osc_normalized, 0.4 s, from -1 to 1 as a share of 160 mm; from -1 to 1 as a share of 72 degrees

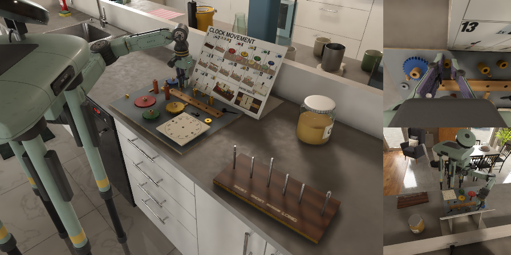R 606 -416 31, 0 0 -100, -64 -77 0, 16. Base. Camera -657 -594 719, 79 10 -60, 9 -100 -5

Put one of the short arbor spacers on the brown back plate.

[-0.198, 0.014, 0.358, -0.001, 0.000, 0.110, 0.87, 0.000, 0.000, 0.000]
